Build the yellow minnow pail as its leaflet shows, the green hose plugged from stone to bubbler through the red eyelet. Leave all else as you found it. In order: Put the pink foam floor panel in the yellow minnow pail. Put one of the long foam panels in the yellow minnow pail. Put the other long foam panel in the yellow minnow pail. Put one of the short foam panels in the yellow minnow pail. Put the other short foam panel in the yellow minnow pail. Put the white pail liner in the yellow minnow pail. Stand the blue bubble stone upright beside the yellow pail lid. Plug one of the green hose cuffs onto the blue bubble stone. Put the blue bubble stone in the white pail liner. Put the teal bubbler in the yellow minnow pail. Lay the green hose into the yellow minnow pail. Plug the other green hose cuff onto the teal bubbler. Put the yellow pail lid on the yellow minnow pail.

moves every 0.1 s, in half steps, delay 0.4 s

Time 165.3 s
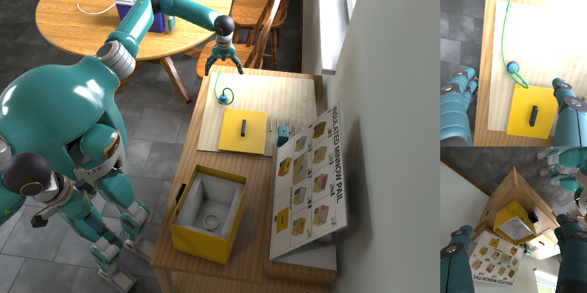C550 R437680348525595519439500580126t500425646i512574647m488574647e363665315 L505737545501598517600500498124t500572646i512431648m488431648e438676569

L500518497500520500500t500493499i500510499m500510499
L498518499500522500500t500495500i500511500m500510500
L500520500500520500500t500495500i500512500m500512500
L500528500500516500500t500494500i500512500m500512500
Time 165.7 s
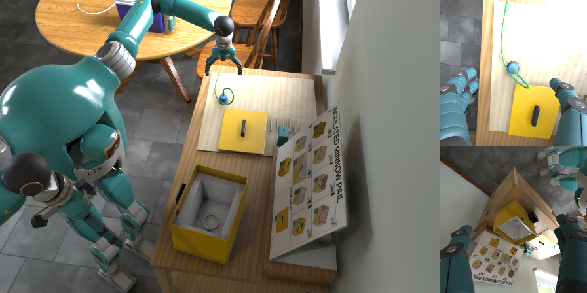C550 R437680348525595519439500580126t500425646i512574647m488574647e363665315 L505738545502598517600500493110t500564646i512437647m488437647e438676569

L500538500500514500500t500493500i500512500m500511500
L498556499t500492500i500512500m500512500e511482496
L500570500t500492500i500510500m500511500e523470490
L499576502t500491500i500505500m500505500e531472486
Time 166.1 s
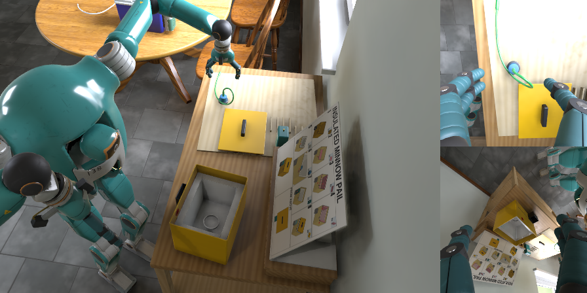C550 R437680348525595519439500580126t500425646i512574647m488574647e363665315 L505742545504598517598500479091t500556646i512449647m488448647e437676569

L499574502t500491500i500504500m500504500e536476482
L500560500t500491500i500502500e535480484
L500544500t500499500i500503500m500503500e529486485
L499534502t500494499i500507499m500508499e524490488
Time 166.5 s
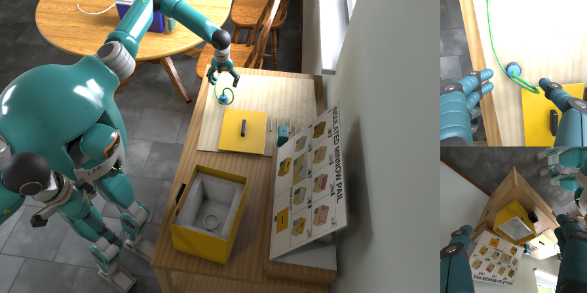C550 R437680348525595519439500580126t500425646i512574647m488574647e363665315 L505753545505598517596500473068t500548645i512463647m488462647e440672568

L497530500t500499500i500501500m500501500e520494490
L500514500t500492499i500505499m500504499
Lt500498500i500497500m500497500
hold
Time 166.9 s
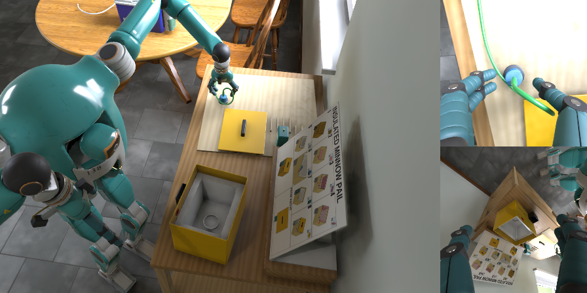C550 R437680348525595519439500580126t500425646i512574647m488574647e363665315 L505767545505598517596500473056t500539645i512466647m488465647e447668565

Lt500501501
Lt500497501i500504501m500504501
Lt500488500i500511500m500512500
Lt500488500i500512500
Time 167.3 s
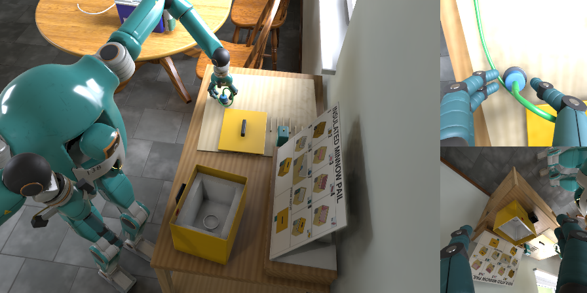C550 R437681348525595519439500580126t500425646i512574647m488574647e363665315 L505771545505598517596500473047t500534645i512470646m488469646e450667563

Lt500487500i500512500m500513500
Lt500499500i500501500m500501500
Lt500495498i500504499m500504499
Lt500489496i500508497m500509497
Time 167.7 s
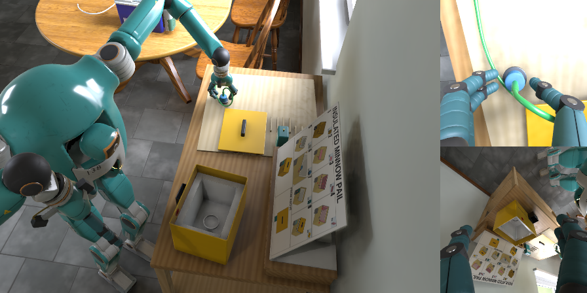C550 R437681348525595519439500580126t500425646i512574647m488574647e363665315 L505771545505598517596500473044t500532646i512471647m488471647e450667563

Lt500484495i500512497m500512497
Lt500486496
Lt500489496i500508498m500509497
Lt500491497i500506498m500508497
